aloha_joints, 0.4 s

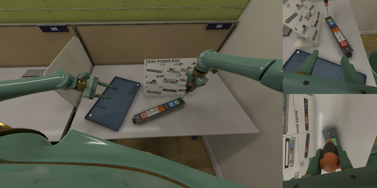R joints 94 21 -113 64 123 -81 118, 572 -171 954, 1 -1 -100, -80 -60 0, 33. L joints -10 84 -14 118 138 -38 -86, 374 278 999, 34 -75 -57, -94 -19 -30, 55. Torso joints 399. Base. Head 16 54. Camera 116 20 1425, 56 16 -81, 27 -96 0
[-0.177, 1.461, -0.237, 2.066, 2.403, -0.658, -1.496, 0.50, 1.633, 0.362, -1.976, 1.115, 2.142, -1.417, 2.061, 0.30, 0.399, 0.000, 0.000, 0.000, 0.275, 0.949]

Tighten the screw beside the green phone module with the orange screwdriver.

[-0.176, 1.460, -0.237, 2.066, 2.402, -0.658, -1.495, 0.50, 1.658, 0.345, -2.034, 1.099, 2.190, -1.380, 2.532, 0.21, 0.399, 0.000, 0.000, 0.000, 0.276, 0.949]
